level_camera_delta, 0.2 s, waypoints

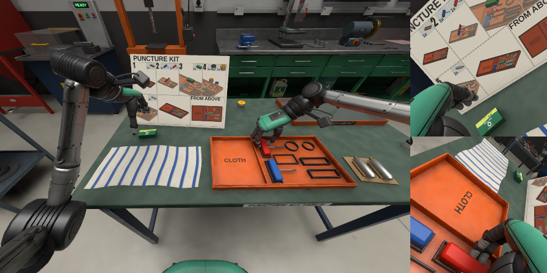R 225 388 368, 0 100 0, -100 0 -1, 22, tips 15 25 124, 23 62 126, 6 62 125, -10 42 56, -22 41 51. L -218 282 376, 0 100 0, 0 0 -100, 96, tips 15 12 123, 21 -106 124, 4 -106 125, -13 -107 122, -28 -104 102. Base. Head 0 34. Camera 1264, 0 69 72, 100 0 0

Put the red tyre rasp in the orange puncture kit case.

R501502500500500500505t500498500i500505500m500506501r500500500l500500500 L500500500 B500500500 E500500
